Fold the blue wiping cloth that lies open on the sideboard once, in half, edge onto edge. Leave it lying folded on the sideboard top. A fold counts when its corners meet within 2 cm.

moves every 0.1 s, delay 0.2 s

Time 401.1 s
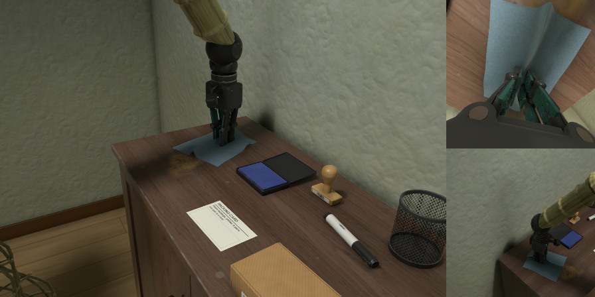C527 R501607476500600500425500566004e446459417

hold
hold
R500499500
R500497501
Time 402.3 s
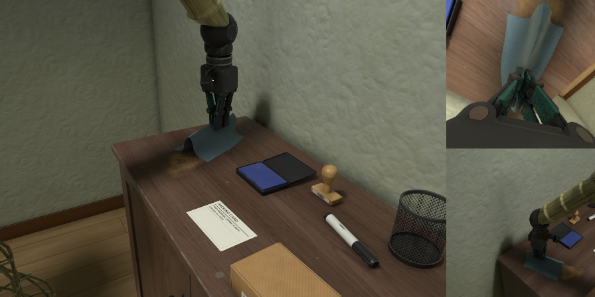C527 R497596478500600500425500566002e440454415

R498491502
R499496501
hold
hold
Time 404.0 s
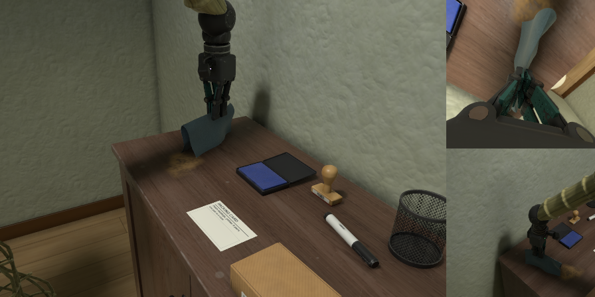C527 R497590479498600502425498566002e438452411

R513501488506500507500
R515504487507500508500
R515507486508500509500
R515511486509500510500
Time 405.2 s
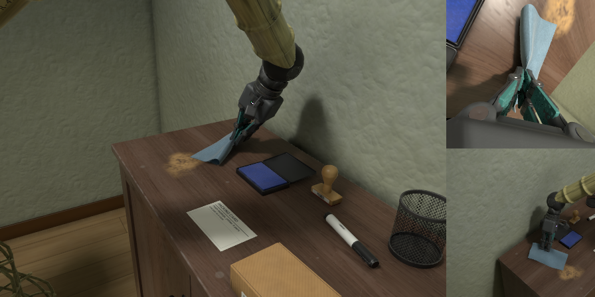C527 R512602466464588531434452558002e475475373

hold
R501498500500500499500
R503494499497500497500
R505491499496500496500
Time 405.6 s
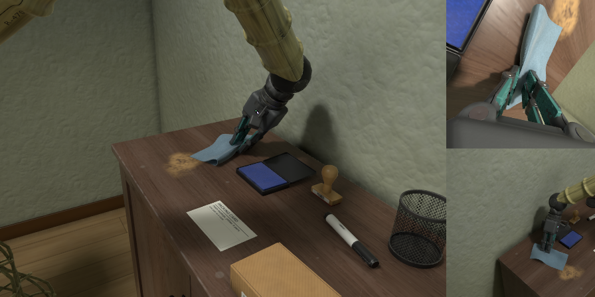C527 R513604464461586534435448556018e479480369

R504488501495500494500
R502488504493500492500
R499491511492500491500
R496495515491500490500
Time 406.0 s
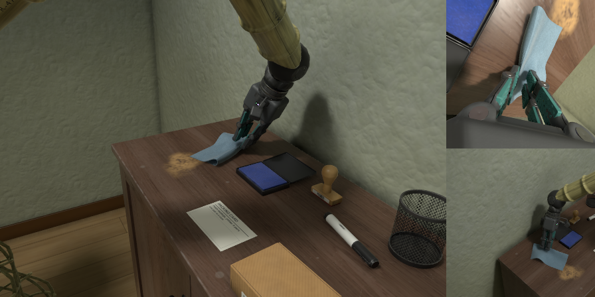C527 R515600465469591528432458560018e473473375

R495501516491500490500
R495505514491500490500
R498509508492500491500
R501510502493500492500
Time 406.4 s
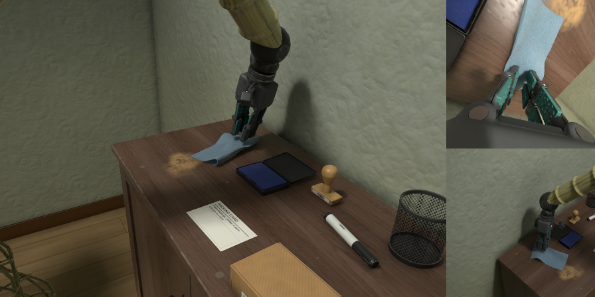C527 R513600471483597516427477564018e463466393

R504510498495500494500
R506509495496500495500
R506508495497500496500
R505507495498500498500
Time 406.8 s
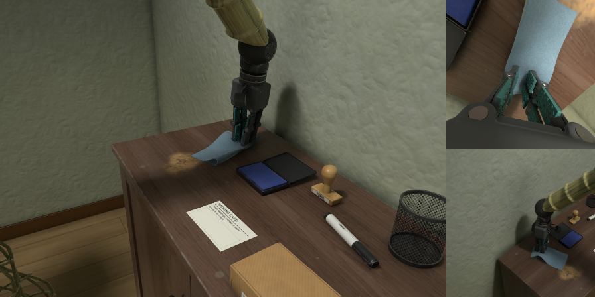C527 R515604471492599508425489566018e459464403

R504505496499500499500
R503503497
hold
hold
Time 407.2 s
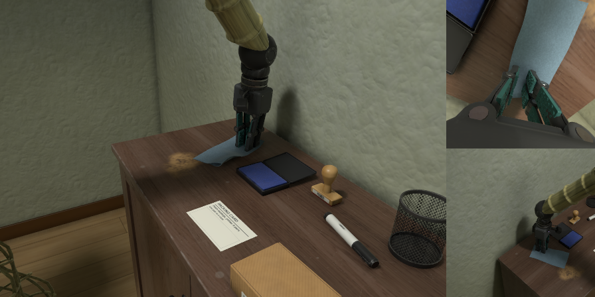C527 R516606469494600506425492566017e459465405

hold
R500490499499500499500
R498478498499500499532
R493465496499500499500
R487459493498500498540
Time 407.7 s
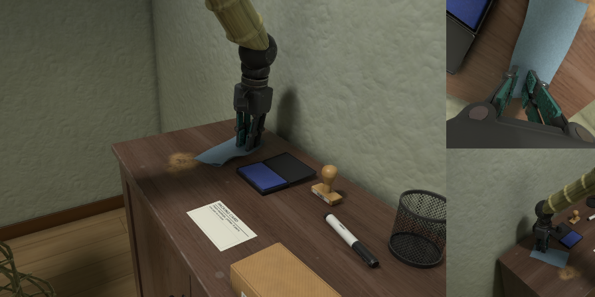C527 R517604469495600505425493566018e456462404

R483458490498500498540
R479461487498500498540
R476465484498500499532
R475468484498500499500
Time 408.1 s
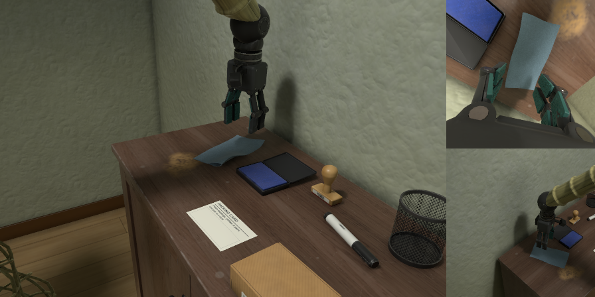C527 R511587465498600503425496566085e443450399

R479476487498500499500
R485485491
R493494495499500500500
hold
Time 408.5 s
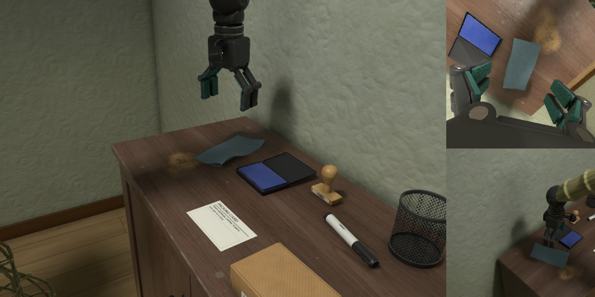C527 R501575459500600501425500566106e431442394

hold
hold
hold
hold
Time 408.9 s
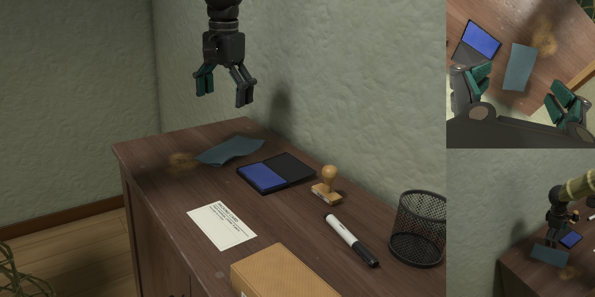C527 R500574458500600500425500566106e431442394

hold
hold
hold
hold
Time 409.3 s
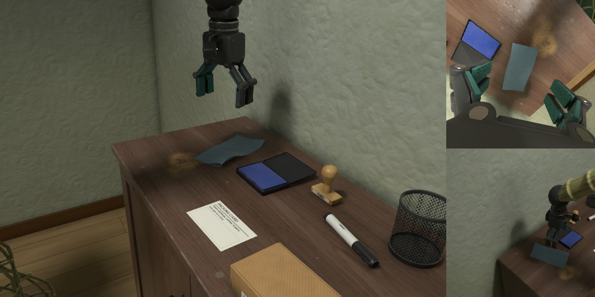C527 R500574458500600500425500566106e431442394

hold
hold
